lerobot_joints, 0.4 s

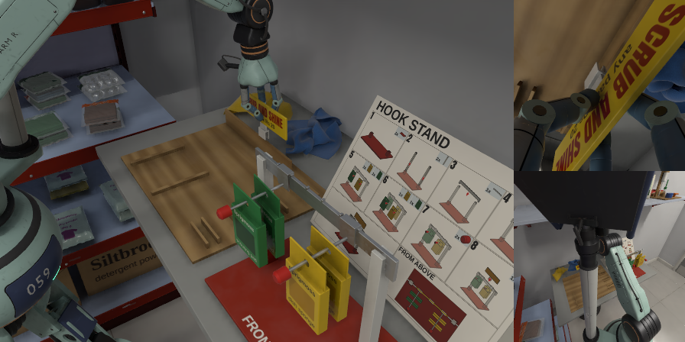R joints -49 40 79 -8 52 8, 390 463 156, 6 6 -100, 69 71 9, 6, tips 0 -8 147, 10 8 149, -10 8 148. Torso joints 280. Base. Camera 641 -471 672, -23 78 -58, 97 25 -4
{"j1.pos": -49.3, "j2.pos": 39.5, "j3.pos": 79.0, "j4.pos": -7.9, "j5.pos": 51.6, "j6.pos": 7.6, "grip.pos": 5, "thumb_x.pos": 0.0, "thumb_y.pos": -8.4, "thumb_z.pos": 147.2, "index_x.pos": 10.2, "index_y.pos": 8.0, "index_z.pos": 149.0, "middle_x.pos": -9.7, "middle_y.pos": 7.8, "middle_z.pos": 148.2, "t1.pos": 280.0, "forward.pos": 0.0, "left.pos": 0.0, "turn_left.pos": 0.0}

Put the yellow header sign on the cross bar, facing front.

{"j1.pos": -46.8, "j2.pos": 25.7, "j3.pos": 94.0, "j4.pos": -6.5, "j5.pos": 49.8, "j6.pos": 3.6, "grip.pos": 0, "thumb_x.pos": 0.0, "thumb_y.pos": 1.5, "thumb_z.pos": 142.0, "index_x.pos": 7.0, "index_y.pos": 2.0, "index_z.pos": 146.8, "middle_x.pos": -6.0, "middle_y.pos": 1.2, "middle_z.pos": 145.3, "t1.pos": 280.0, "forward.pos": -0.1, "left.pos": 0.0, "turn_left.pos": 0.0}
